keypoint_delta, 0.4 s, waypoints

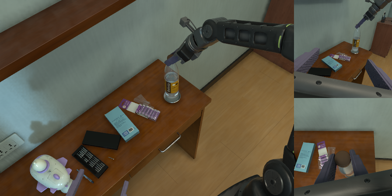R 31 740 694, -51 80 33, 54 0 84, 32. L -173 661 202, 16 29 94, 96 19 -22, 110. Camera 1755, -7 82 57, 100 9 0

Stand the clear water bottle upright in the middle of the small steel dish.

R500502499519499529484499475 L500500500
